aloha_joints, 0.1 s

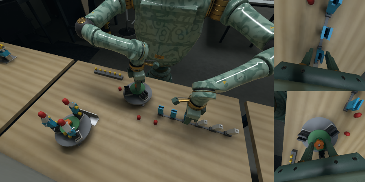R joints 84 22 -90 104 -136 108 105, 415 -49 112, 0 0 -100, 84 55 0, 40. L joints 90 43 -107 96 106 -82 -11, 481 231 47, 1 0 -100, -100 -1 -1, 41. Torso joints 365. Base. Camera 825 109 615, -58 -23 -79, -35 94 -2
[1.562, 0.747, -1.867, 1.669, 1.852, -1.433, -0.187, 0.38, 1.465, 0.379, -1.571, 1.819, -2.374, 1.880, 1.832, 0.36, 0.365, 0.000, 0.000, 0.000]

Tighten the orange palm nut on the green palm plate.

[1.562, 0.747, -1.867, 1.670, 1.852, -1.433, -0.187, 0.38, 1.529, 0.377, -1.644, 1.823, -2.291, 1.796, 1.399, 0.36, 0.365, 0.000, 0.000, 0.000]
